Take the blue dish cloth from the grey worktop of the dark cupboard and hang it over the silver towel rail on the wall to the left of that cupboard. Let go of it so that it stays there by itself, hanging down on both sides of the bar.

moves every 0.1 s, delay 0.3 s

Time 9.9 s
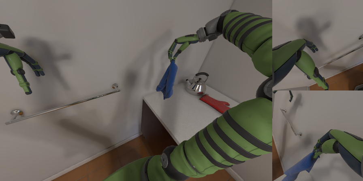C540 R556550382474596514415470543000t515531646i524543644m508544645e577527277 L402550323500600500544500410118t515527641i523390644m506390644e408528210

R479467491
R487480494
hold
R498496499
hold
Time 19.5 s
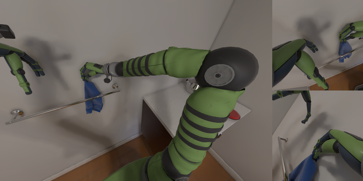C540 R427576364429570513432428513000t515531646i524543644m508544645e549525296 L402551323500600500544500410118t515527641i523390644m506390644e409528210

hold
hold
hold
hold
hold
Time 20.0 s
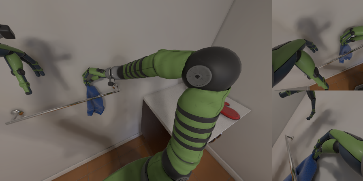C540 R427582364430571508430429508000t515531646i524543644m508544645e543525295 L402551323500600500544500410118t515527641i523390644m506390644e409528210

R501498499
hold
hold
hold
hold
hold
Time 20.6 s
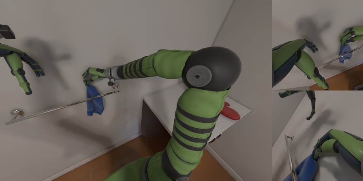C540 R427582364430571509430429509000t515531646i524543644m508544645e543525295 L402551323500600500544500410118t515527641i523390644m506390644e409528210

R506504488e505499493
R511510477e510498487
R517517465e522498485
R521522458
R522530457
R521538460
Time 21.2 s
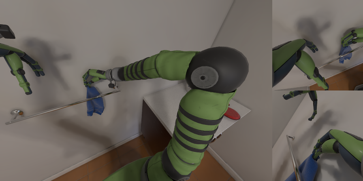C540 R429584360430571509430429508000t515531646i524543644m508544645e544524293 L402551323500600500544500410118t515527641i523390644m506390644e409528210

R516546469
R510552480e471497496
R504553491e445498497
R500551501e433501501
R497543506e436505505
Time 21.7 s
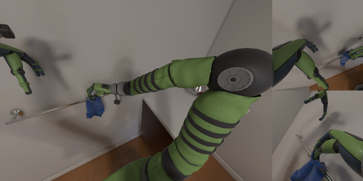C540 R437598345430570509430429509000t515531646i524543644m508544645e555524291 L402550323500600500544500410118t515527641i523390644m506390644e408528210

R496534509
R498521506
R499510503
hold
hold
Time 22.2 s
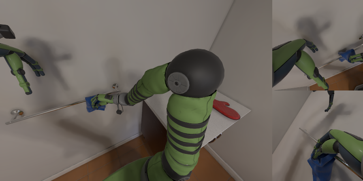C540 R436616346430571509430429509000t515531646i524543644m508544645e532525291 L402551323500600500544500410118t515527641i523390644m506390644e409528210

hold
hold
hold
hold
hold
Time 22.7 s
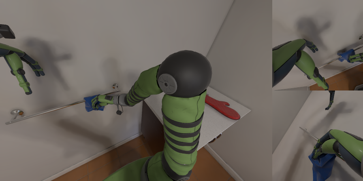C540 R436618346430571509430429508000t515531646i524543644m508544645e528526292 L402551323500600500544500410118t515527641i523390644m506390644e409528210

hold
hold
hold
hold
hold
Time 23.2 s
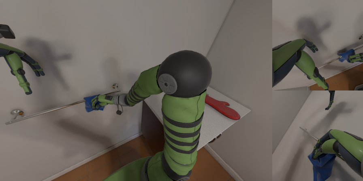C540 R436618346430571509430429509000t515531646i524543644m508544645e528526292 L402551323500600500544500410118t515527641i523390644m506390644e409528210

R501500499
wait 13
R501510499e481504499
R501520499e464508498
R501528499e455512501
R501527499t503535494i493481489e456514501
R501518499t502525497i495489493m498493495e468511501
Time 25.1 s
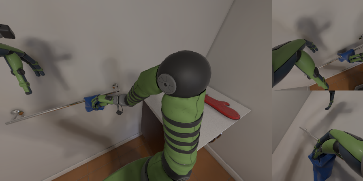C540 R436619346430571509430429508000t515531646i524543644m508544645e526526292 L402551323500600500544500410118t515527641i523390644m506390644e409528210

R501509499t501505500i499505497m499506497
Rt501492500i501516500m499514499
Rt501487500i500515499m499514499
Rt500487500i500512501m499511501
Rt500495500i500504500m499504500
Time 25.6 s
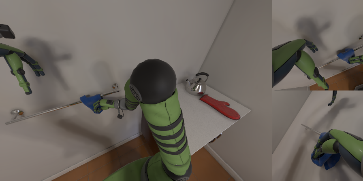C540 R436628346430571509430429508000t514533646i523546644m507547644e512530292 L402551323500600500544500410118t515527641i523390644m506390644e409528210

hold
R502499499500500499500t500497500i500502500m500502500
R510498495500500495500
R520497491499500490500i500502500m500502500
R531495487498500485500t500495500i500505500m500505500
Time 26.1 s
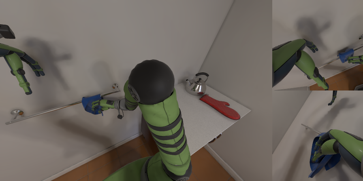C540 R436628346430571509430429508025t515521647i523561644m506561644e511530292 L402551323500600500544500410118t515527641i523390644m506390644e409528210

R537493485498500482500t500497500i500503500m500503500
R537491488498501483500t500493500i500507500m500507500
R535490491498501485500
R532490494498502487500e563494489
R531489495498502488500t500497499i500503500m500503500e547497481
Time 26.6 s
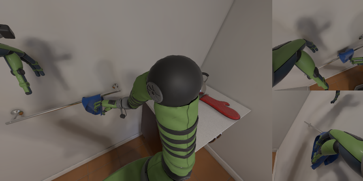C540 R445627343440580507421440509036t515516647i523566644m506566644e524525286 L402551323500600500544500410118t515527641i523390644m506390644e409528210

R531487496498503488500t500496499i500503500m500503500e521498466
R532485497498503488500e498499452
R533483497498503487500t500498500e491500449
R538480497498503486500t500496500i500503500m500503500e485504445
R544478498498504484500t500498500i500501500m500501500e478507443
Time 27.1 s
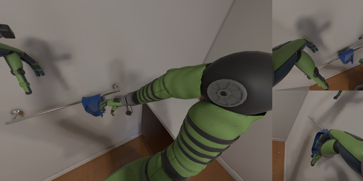C540 R459624340457590506411457513049t515509646i523573644m506573644e546522279 L402551323500600500544500410118t515527641i523390644m506390644e409528210

R542479498498504485500t500496499i500503500m500503500e474509450
R535482498498503487500
R523489498498502491500m500502500
hold
Rt500499500
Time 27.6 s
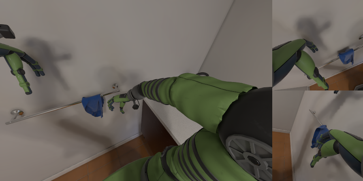C540 R475617339475597505405475518056t515505646i523576644m506576644e540524257 L402551323500600500544500410118t515527641i523390644m506390644e409528210

hold
hold
hold
hold
hold
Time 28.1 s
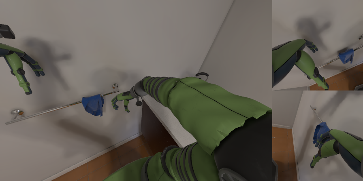C540 R481614339483599504404483520059t515503645i523578644m506578644e536525251 L402551323500600500544500410118t515527641i523390644m506390644e409528211

R501500500
hold
hold
hold
hold
